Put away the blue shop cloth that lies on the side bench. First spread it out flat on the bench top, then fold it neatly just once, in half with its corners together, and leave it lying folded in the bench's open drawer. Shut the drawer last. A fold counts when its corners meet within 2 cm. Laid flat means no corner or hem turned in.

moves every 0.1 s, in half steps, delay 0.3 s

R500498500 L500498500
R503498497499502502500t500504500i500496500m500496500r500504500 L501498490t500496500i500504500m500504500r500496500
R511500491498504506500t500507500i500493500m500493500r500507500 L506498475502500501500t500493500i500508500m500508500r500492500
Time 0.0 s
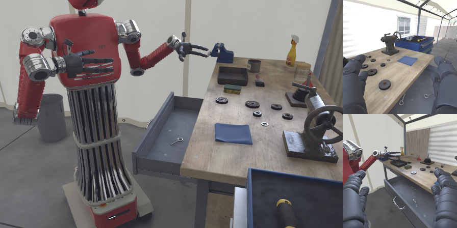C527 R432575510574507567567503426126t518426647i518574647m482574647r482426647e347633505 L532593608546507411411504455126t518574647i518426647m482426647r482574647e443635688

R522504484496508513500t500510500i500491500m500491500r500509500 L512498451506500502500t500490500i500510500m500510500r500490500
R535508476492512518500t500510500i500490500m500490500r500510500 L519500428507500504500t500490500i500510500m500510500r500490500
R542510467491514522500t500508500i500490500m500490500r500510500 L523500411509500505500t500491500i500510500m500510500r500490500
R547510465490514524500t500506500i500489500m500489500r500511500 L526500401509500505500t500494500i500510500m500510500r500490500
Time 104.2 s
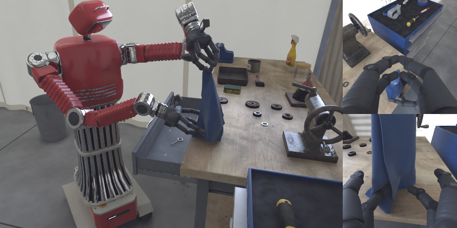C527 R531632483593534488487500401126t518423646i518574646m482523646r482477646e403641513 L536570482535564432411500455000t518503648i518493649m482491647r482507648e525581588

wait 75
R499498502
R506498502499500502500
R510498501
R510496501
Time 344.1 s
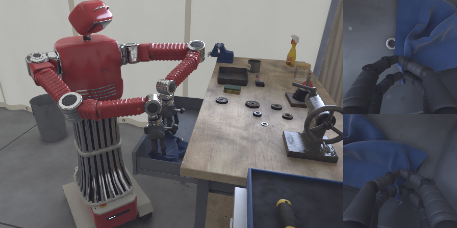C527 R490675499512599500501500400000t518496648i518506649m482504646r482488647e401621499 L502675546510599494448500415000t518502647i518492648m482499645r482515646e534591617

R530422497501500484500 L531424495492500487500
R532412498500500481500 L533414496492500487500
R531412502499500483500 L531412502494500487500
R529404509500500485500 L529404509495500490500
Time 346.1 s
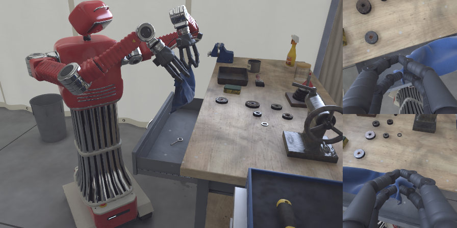C527 R515592521568574501501500400000t518496648i518506649m482504646r482488647e407590500 L527593568529594482448499415000t518502647i518492648m482499645r482515646e529574649

R501490504499500496500
hold
R499498502
hold
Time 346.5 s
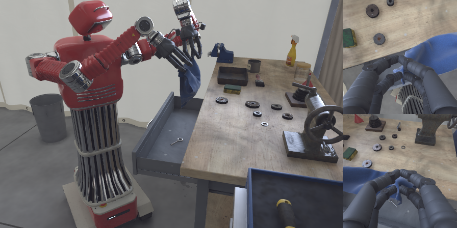C527 R517584526574567501502500400000t518496648i518506649m482504646r482488647e409589502 L530586573529594482448500415000t518502647i518492648m482499645r482515646e528574651

hold
hold
R499498502
hold
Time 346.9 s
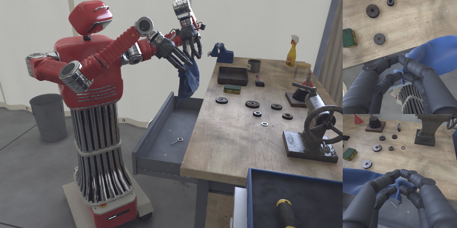C527 R517584526574567501502500400000t518496648i518506649m482504646r482488647e409589502 L530586573529594482448500415000t518502647i518492648m482499645r482515646e528573651

R499498502
hold
hold
hold
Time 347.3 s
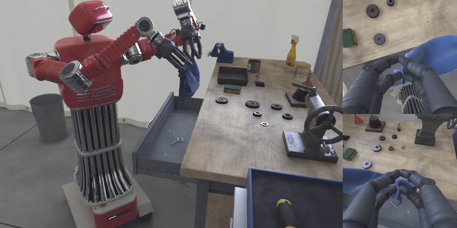C527 R518585526574567501501500400000t518496648i518506649m482504646r482488647e409589502 L530586573529594482448500415000t518502647i518492648m482499645r482515646e528573651

hold
hold
hold
hold
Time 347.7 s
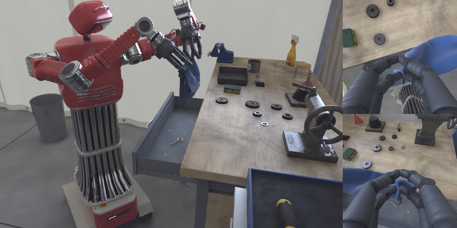C527 R518585526574567501501500400000t518496648i518506649m482504646r482488647e409589502 L530586573529594482448500415000t518502647i518492648m482499645r482515646e528573651

hold
hold
hold
hold
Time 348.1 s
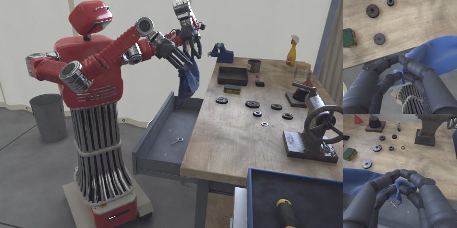C527 R518585526574567501501500400000t518496648i518506649m482504646r482488647e409589502 L530586573529594482448500415000t518502647i518492648m482499645r482515646e528573651

hold
hold
hold
hold
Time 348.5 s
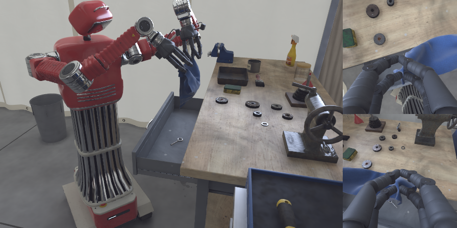C527 R518585526574567501501500400000t518496648i518506649m482504646r482488647e409589502 L530586573529594482448500415000t518502647i518492648m482499645r482515646e528573651

hold
hold
hold
hold
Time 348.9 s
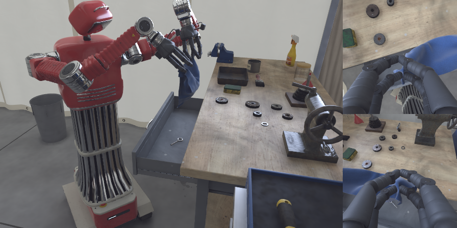C527 R518585526574567501501500400000t518496647i518506649m482504646r482488647e409589502 L530586573529594482448500415000t518502647i518492648m482499645r482515646e528573651

hold
hold
hold
hold
